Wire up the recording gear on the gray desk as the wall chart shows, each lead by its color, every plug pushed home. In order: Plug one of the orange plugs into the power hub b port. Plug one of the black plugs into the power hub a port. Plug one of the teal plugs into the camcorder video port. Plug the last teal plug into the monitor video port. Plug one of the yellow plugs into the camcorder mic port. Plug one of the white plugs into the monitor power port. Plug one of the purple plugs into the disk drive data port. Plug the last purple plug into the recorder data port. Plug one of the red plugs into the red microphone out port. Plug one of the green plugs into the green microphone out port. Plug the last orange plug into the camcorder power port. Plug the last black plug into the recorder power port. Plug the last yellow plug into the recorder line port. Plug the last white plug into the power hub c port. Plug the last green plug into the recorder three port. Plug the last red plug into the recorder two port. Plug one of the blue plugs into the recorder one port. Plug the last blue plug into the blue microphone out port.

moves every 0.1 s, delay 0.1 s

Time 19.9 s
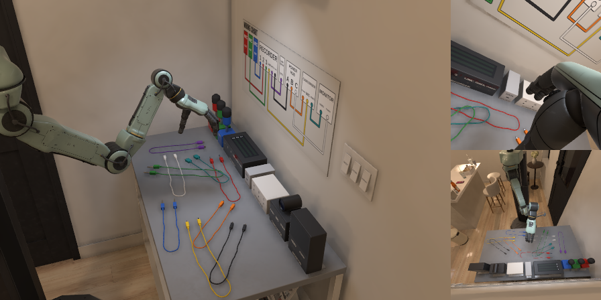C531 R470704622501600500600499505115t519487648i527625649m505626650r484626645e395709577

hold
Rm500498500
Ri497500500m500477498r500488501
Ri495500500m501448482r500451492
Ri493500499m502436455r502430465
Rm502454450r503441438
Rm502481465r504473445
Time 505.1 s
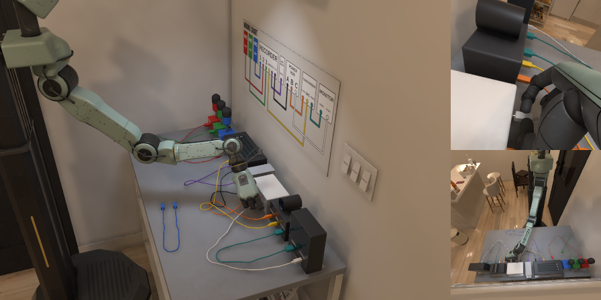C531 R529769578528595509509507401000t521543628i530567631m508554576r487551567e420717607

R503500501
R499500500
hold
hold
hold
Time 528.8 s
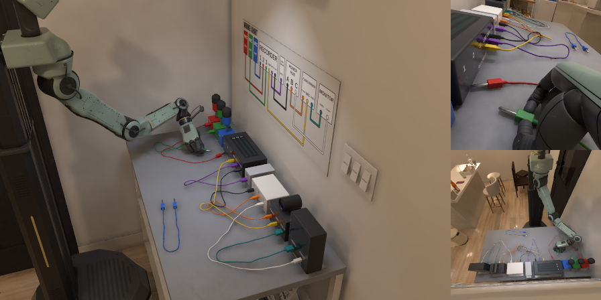C531 R469776695543590492501491400002t523540628i524569630m508552580r487549572e387724663

Rt501511495i502489494r500501497
Rt501513495i502488494m500501498
Rt502514494i503486493r500501498
Rt502515493i503485492m500501499r500502499
hold
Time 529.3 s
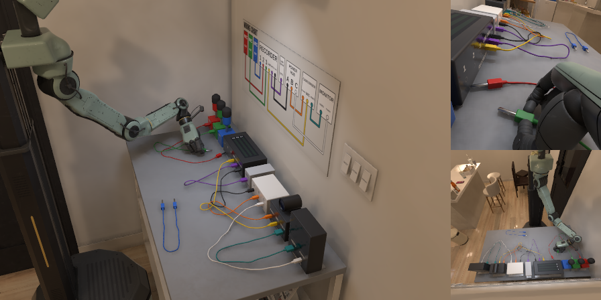C531 R469776695543590492501491400002t523540628i527568631m508553576r486551568e387724663

Rt502517492i500484491
hold
hold
hold
hold
R500499499
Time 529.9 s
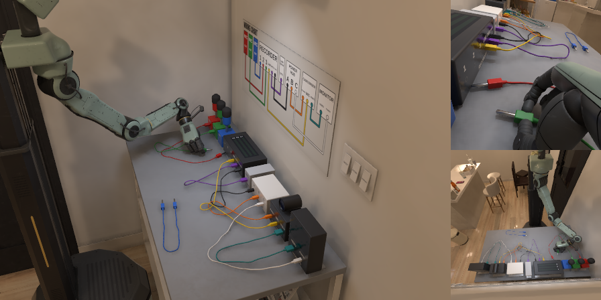C531 R469776695543590492501491400002t522540628i528568631m508554576r486552568e387724663

R500495499
R501487499t503515493i500486491r500500499
R501482499t503510496i499489494m500501499
R502483494499500500500t502507497i497492496
R505486489498499500500
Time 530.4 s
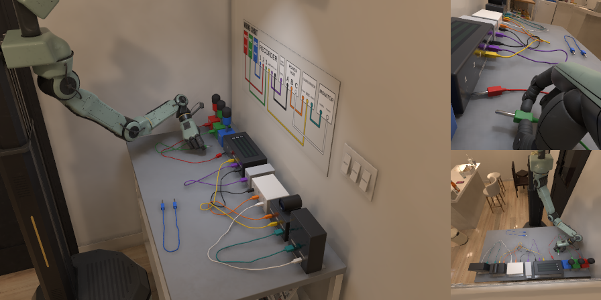C531 R469771695543590492501491400002t522540628i530568631m508554576r486552567e387725662

R508491483497497499500t503508497i500493496
R509495478496496499500
R509496476496497499500t502510496i501491496
R510496476497497499500t502509496i501492496
R511498477497496499500i501493496
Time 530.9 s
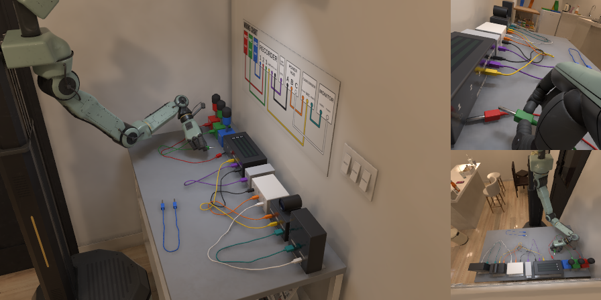C531 R474766683544589489506485401003t523539629i524568631m508555575r487552567e386729656

R512499477496496498500
R513501479496496498500
R515502479496495499500i501492496
R516503480497495499500i501493497
R515504482497495498500i501492496
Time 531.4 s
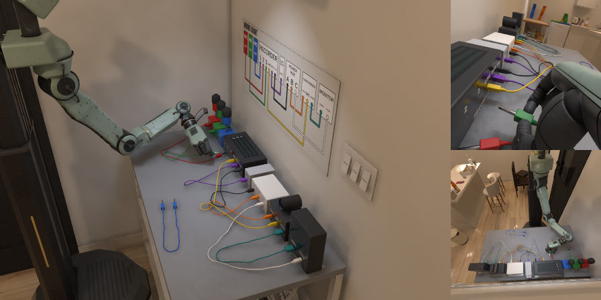C531 R482766671546588487515478403003t524539628i524568631m508555575r487552567e385733648

R514505488497496498500t502511495i502491495
R514506494t502513494i502489494
R511506499t502512495i502490495
R506504501t501509496i501492496
R502502501i501493497
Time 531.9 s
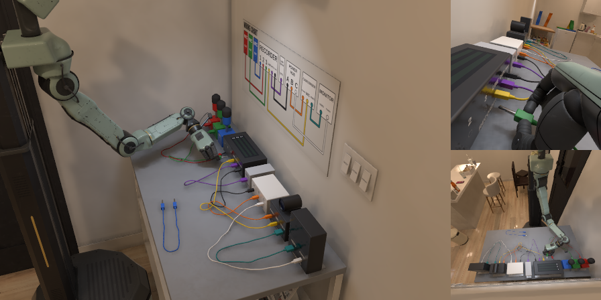C531 R489769667548587487518475405003t524540629i524568631m508555575r487552567e386734645

R500500500
hold
hold
hold
R500500500500499500500
R501500500500498501500
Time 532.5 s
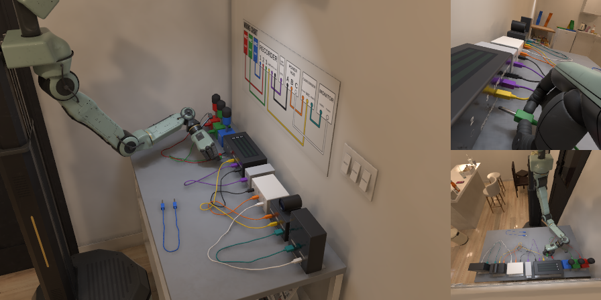C531 R489769667548587487518475405003t523540628i524569631m508555575r487552567e387733646

R501500500500498501500
R501500500500497501500
R502500500500496501500
R503499500500495501500
R502499500500495501500
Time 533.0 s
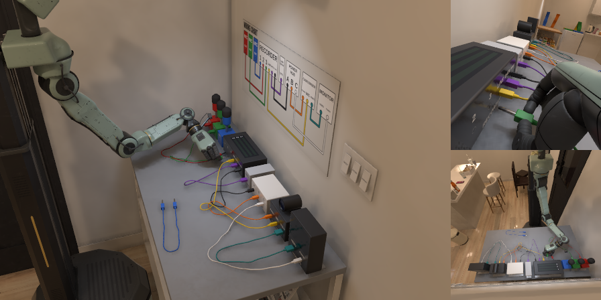C531 R490769667547587489524475406003t523540628i524569631m508555575r487552567e386734644

R502500500499496501500
R502500500499496500500
R502499500500495501500
R502499500500495501500
R502499500500496500500
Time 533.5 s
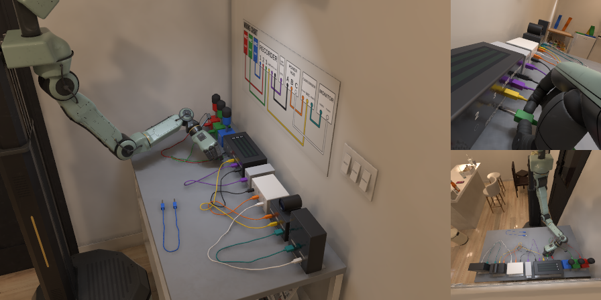C531 R491769667546588493533475409003t523540628i524569631m508555575r487552567e384736642

R501500500
R501500500500499501500
hold
R500500500
hold
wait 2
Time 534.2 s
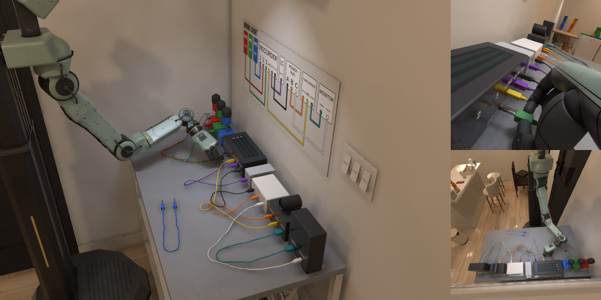C531 R491769667546589495537476410003t523540628i524569631m508555575r487552567e384736642

R501499501
R502499501
R503499501
R503500500
R503500501
R503499501
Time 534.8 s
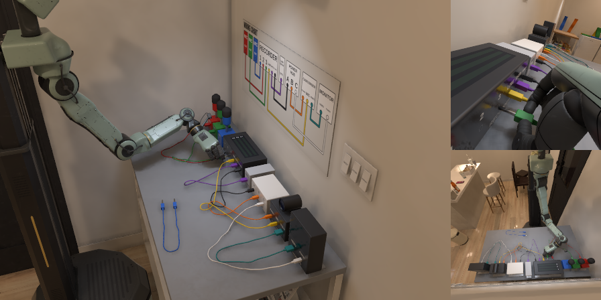C531 R493769668546589494537476410003t523540628i524569631m508555575r487552567e385736642

R502499501
R502500500
R503500501
R503500501
R502500501
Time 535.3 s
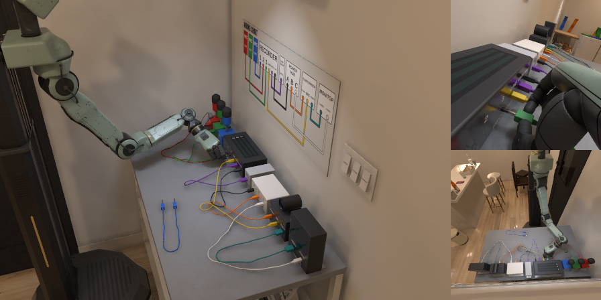C531 R494769668546589495537476410003t523540628i524569631m508555575r487552567e386735643

R502500501
R502500501
R503500501
R503499501
R503499501i502492495
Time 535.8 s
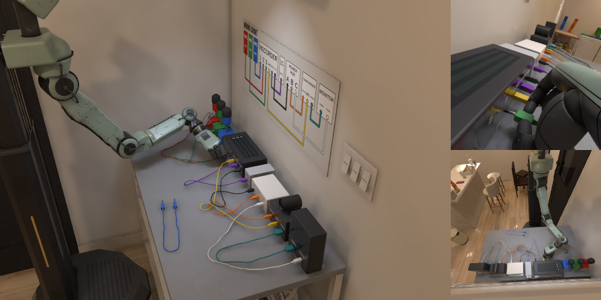C531 R495769669546589494537476410003t523540628i524569631m508555575r487552567e387734644

R503500501t501511495i502490494
R500500500t502512495i502489494
Rt502514494i502487493
hold
hold
